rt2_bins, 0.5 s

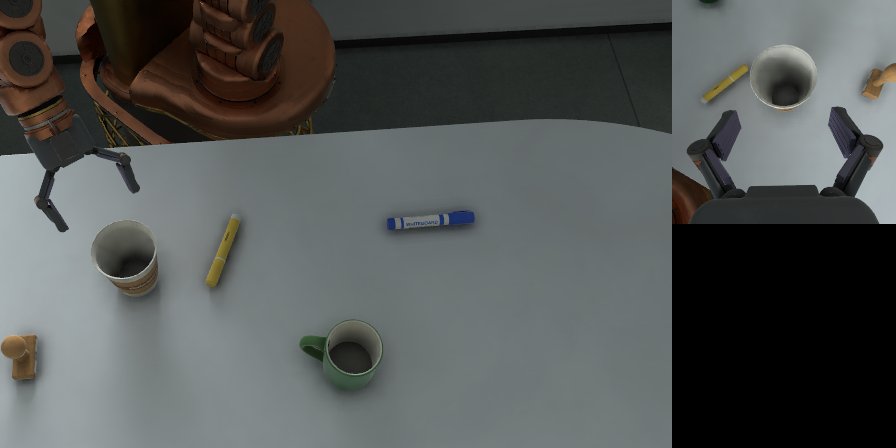R 189 -431 134, 66 -20 -72, -28 -96 0, 96. Camera 681 -633 1081, -22 38 -90, 79 61 7

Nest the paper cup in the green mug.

0 156 120 98 128 126 128 0
